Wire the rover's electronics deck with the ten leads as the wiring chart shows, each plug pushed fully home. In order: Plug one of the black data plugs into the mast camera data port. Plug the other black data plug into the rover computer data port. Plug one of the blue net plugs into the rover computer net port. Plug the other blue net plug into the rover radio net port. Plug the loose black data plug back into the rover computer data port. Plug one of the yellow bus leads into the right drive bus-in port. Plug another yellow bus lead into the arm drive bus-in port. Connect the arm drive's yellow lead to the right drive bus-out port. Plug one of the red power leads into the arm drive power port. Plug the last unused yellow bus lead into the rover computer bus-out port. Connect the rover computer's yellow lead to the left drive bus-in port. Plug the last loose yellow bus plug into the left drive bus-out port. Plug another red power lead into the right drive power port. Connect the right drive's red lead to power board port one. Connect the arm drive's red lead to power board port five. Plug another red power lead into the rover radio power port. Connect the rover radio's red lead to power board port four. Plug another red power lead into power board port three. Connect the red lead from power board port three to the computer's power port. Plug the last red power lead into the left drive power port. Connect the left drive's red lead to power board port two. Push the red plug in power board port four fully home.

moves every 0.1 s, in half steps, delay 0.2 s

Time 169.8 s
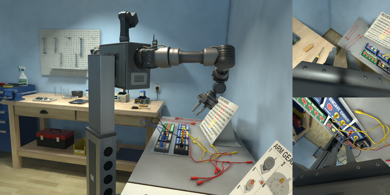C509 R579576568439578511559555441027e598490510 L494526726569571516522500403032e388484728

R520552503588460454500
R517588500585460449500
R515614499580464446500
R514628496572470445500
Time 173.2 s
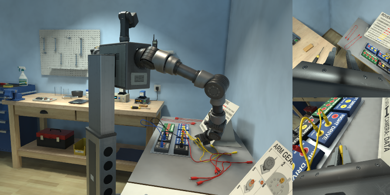C509 R585628573466557575591500542010e588527500 L494526726569571516522500403032e388484728

R500492500
R500480500
R501456498
R499430496
R499416497
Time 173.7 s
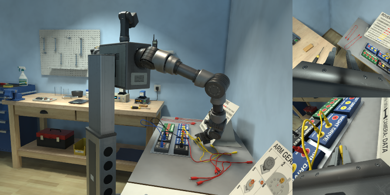C509 R585625573466557575591500542010e588526500 L495526726569571516523500403032e388484728

R500418500497500501500
R499414502494500504500
R498396499492502506500
R489376502484504509500
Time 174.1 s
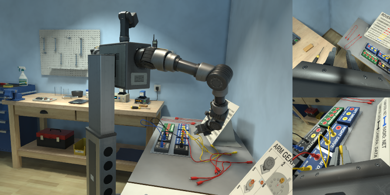C509 R585611573466558574591500541010e588516492 L494526726569571516523500403032e388484728

R472362507475506512500
R448362516457512519500
R426372523440518526500
R408394532425524527500
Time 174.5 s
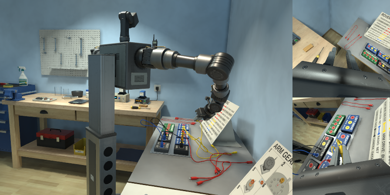C509 R582587573465565568592511537010e583503482 L495526726569571516523500403032e388484728

R398426538417530526500
R392454543412534522500
R388482541407540516500
R382502539405542511500
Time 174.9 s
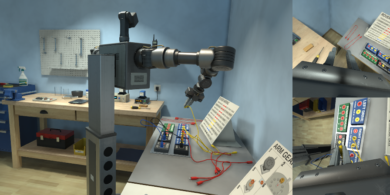C509 R562568580461586533592540503010e593491498 L494525726569571516523500403032e388484728

R383526538406544503500
R390544536408542497500e502504785
R404576532410542492500e472550763
R425604527421536489500e450588716
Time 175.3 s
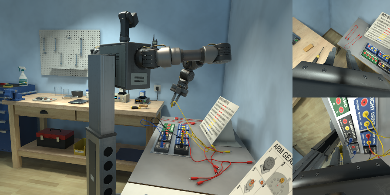C509 R543570586461592493585533460010e602486536 L495526726569571516523500403032e388484728

R455630514446524490500e451614642
R480640502470514494500e461610575
R496634494489506496500
R501620496
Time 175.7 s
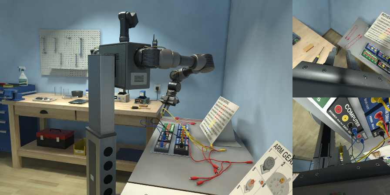C509 R530591591462583459575503434010e595500578 L494526726569571516523500403032e388484728

R509590499
R520556498
R534526493
R544508488
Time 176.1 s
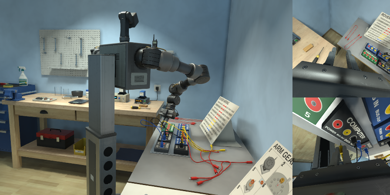C509 R531612590462582457574500433010e589517583 L495525726569571516523500403032e388484728

R540500489
R526498492
R512500496
hold
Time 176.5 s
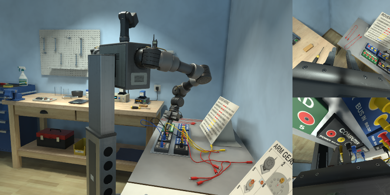C509 R538614588462582458574500433010e591517580 L495526726569571516522500403032e388484728

hold
hold
hold
hold
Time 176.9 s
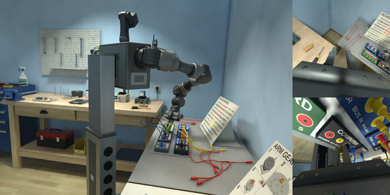C509 R539614588462582458574500433010e592516579 L494526726569571516523500403032e388484728

R498500499
R496504501
R494508500
R494512500
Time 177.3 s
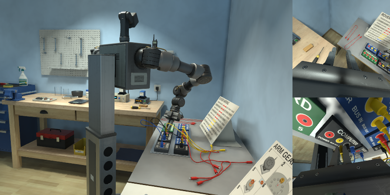C509 R539614588462582458574500433010e591517579 L494526726569571516523500403032e388484728

R496512499
R498512499
R500514500
R500514500
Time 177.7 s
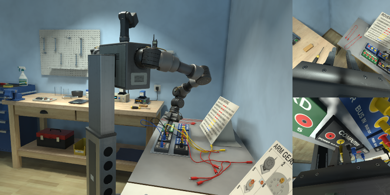C509 R538616588462582458574500433010e591518579 L494526726569571516522500403032e388484728

R500516500
R500522500
R497520501
R497516501
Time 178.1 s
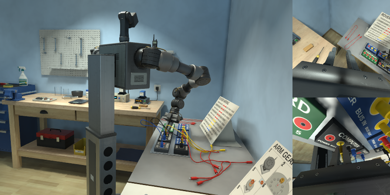C509 R538618588462582457575499433010e590519580 L494526726569571516523500403032e388484728

R497518501
R499518502
R499518502
R500500500
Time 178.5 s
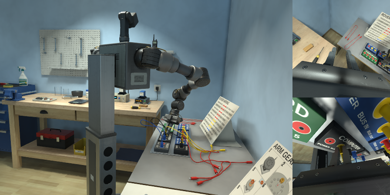C509 R538620588462582457575499433010e589521580 L494525726569571516522500403032e388484728

hold
hold
hold
hold
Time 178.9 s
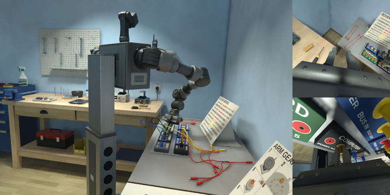C509 R538620588462582457574500433010e590521580 L495526726569571516522500403032e388484728

hold
R499500502500500500519
hold
R497500501
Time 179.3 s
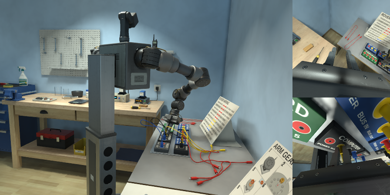C509 R538620588462582457574500433010e590521580 L494525726569571516522500403032e388484728

hold
R501496503
R506488506
R514470515
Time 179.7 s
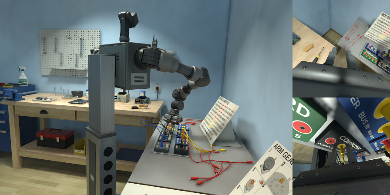C509 R538620588462582457574500433029e590521580 L494526726569571516523500403032e388484728

R523446525
R531430534
R531428534
R524436528
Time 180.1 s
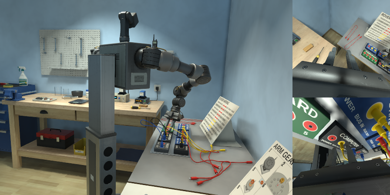C509 R542611593462582458574500433029e591514581 L494526726569571516523500403032e388484728

R514448515500500500500
R507444505504500499500
R503424499507498498500
R515398493516496497500e528414450
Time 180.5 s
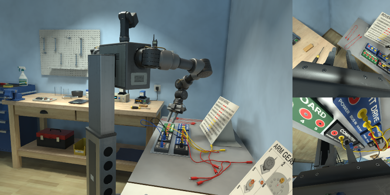C509 R545600597462583458574500433029e593505581 L494526726569571516523500403032e388484728

R534380480528492493500e538392409
R562382462544490488500e537388356
R585402445555486483500e532406310
R600428431562482481500e515436274
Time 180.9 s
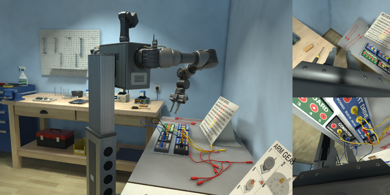C509 R550582595467589469577506436029e597492572 L494526726569571516522500403032e388484728

R608448421565480478500
R609468417564480474500
R608490415561482471500
R606510414560482468500
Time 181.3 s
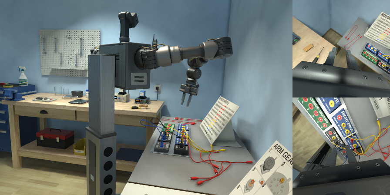C509 R571568580483598510586520454029e599480518 L495526726569571516522500403032e388484728

R604530415560482468500
R602548419559484465500
R603568424557486463500
R592588437550488465500
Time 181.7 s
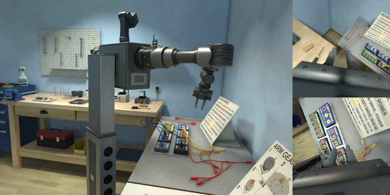C509 R589571567496591542594518470029e584491483 L494525726569571516522500403032e388484728

R572610453541490468500
R547624470530494475500
R524628485519496483500
R508618494512498491500
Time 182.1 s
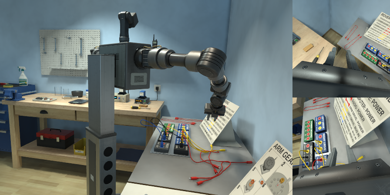C509 R605591555511571569598503482029e569500468 L494525726569571516523500403032e388484728

R500606500e554552563
R497584501503500499500e533552545
R497556503e516540527
R497530503e506524513
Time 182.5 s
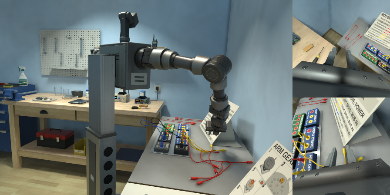C509 R607609554513567573599500483029e578505476 L495526726569571516522500403032e388484728

hold
hold
hold
R503510510
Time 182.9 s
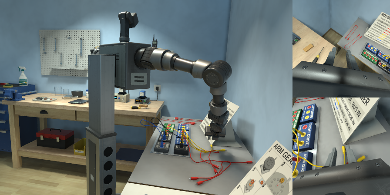C509 R606614554513567573599500483029e580511480 L494526726569571516522500403032e388484728

R506522519e505526515
R509538522e510536525
R507548517e511542529
R506550513e513540534
R502548507e510538531
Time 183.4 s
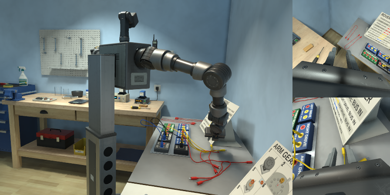C509 R608619557513567573599500483029e582517484 L494526726569571516522500403032e388484728

R500536500
R501524498
R501512498
hold
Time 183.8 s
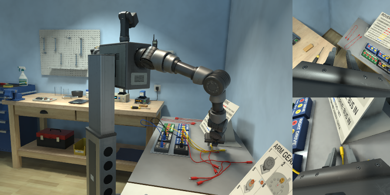C509 R608627559512567573599500483029e583522488 L495526726569571516523500403032e388484728

R500504500500500500500
hold
hold
R500504500500500500471
hold
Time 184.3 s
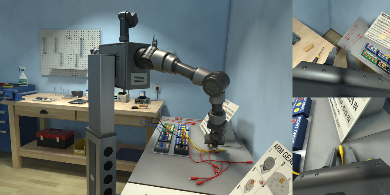C509 R608628559513567574599500483029e583523489 L494526726569571516522500403032e388484728

hold
hold
hold
hold
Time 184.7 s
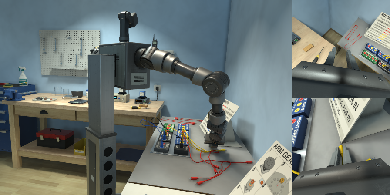C509 R608628558513566574599500483011e583523489 L494526726569571516522500403032e388484728

R500496500
R501482498
R503454499
R501424498
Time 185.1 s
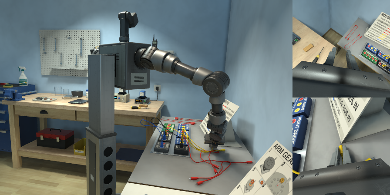C509 R608628558513567574599500483011e583523488 L494526726569571516523500403032e388484728

R500408500499500502500
R496412499499500504500
R496410501497502508500
R493394502498504512500
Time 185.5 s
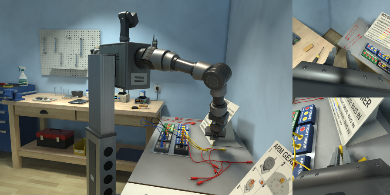C509 R608614558513567573598500482011e581514482 L494525726569571516523500403032e388484728

R490376516495508521500
R485362531493514533500
R475364559485522548500
R462382584480528559500
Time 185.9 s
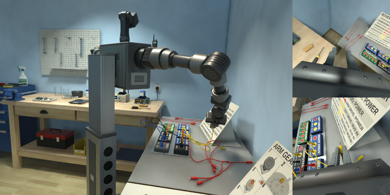C509 R607593560509570571597509478011e574503472 L495526726569571516523500403032e388484728

R451406610472534567500
R443430626467540571500e601484618
R439452640462544573500e613478656
R437474645458546572500e608480682
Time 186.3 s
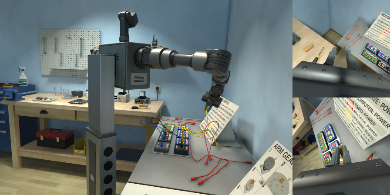C509 R599572575494579561581539457011e578499476 L494525726569571516523500403032e388484728

R433492644455546569500e589486694
R432504641452548564500
R429518636447548560500
R429534630443548559500
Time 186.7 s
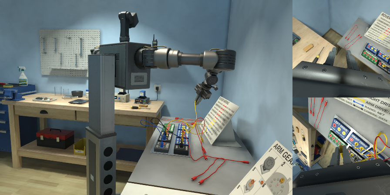C509 R587568602470585543541552425011e597495507 L495525726569571516523500403032e388484728

R434552621440548555500
R443574609438546550500
R458600583448538539500
R474630550463526527500
